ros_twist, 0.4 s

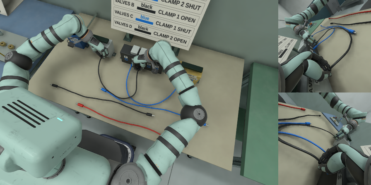R 597 -85 44, -1 0 -100, 1 100 0, 8, tips 12 29 104, 20 49 105, 6 49 105. L 605 134 45, -1 0 -100, -2 100 0, 8, tips 13 -29 104, 21 -49 105, 6 -49 105. Base. Camera 228 -218 687, 35 12 -93, 33 -94 0

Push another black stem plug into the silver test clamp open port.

right_twist: {linear: {x: -0.064, y: -0.002, z: 0.001}, angular: {x: 0.00, y: 0.00, z: 0.00}}
right_gripper: {position: 0.000}
right_thumb: {thumb_x: 0.000, thumb_y: 0.000, thumb_z: 0.000}
right_index: {index_x: 0.000, index_y: 0.000, index_z: 0.000}
right_middle: {middle_x: 0.000, middle_y: 0.000, middle_z: 0.000}
left_twist: {linear: {x: 0.001, y: 0.000, z: -0.001}, angular: {x: 0.00, y: 0.00, z: 0.00}}
left_gripper: {position: 0.000}
left_thumb: {thumb_x: 0.000, thumb_y: 0.000, thumb_z: 0.000}
left_index: {index_x: 0.000, index_y: 0.000, index_z: 0.000}
left_middle: {middle_x: 0.000, middle_y: 0.000, middle_z: 0.000}
cmd_vel: {linear: {x: 0.000, y: 0.000}, angular: {z: 0.000}}
